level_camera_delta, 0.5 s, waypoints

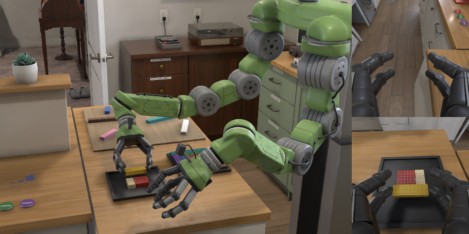R -129 682 1338, 22 57 -79, -96 0 -27, 63, tips 18 -40 147, 18 40 146, -18 40 146, -18 -41 146. L -41 603 993, -79 57 -22, -27 0 96, 58, tips 18 37 147, 18 -37 147, -18 -37 147, -18 38 147. Base. Camera 1641, 0 36 93, 100 0 0

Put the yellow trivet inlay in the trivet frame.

R498509499498500500500t500500500i500500500m500494499r500507500 L500500500500500500499t500500500i500500500m500501499r500501500 B500500500
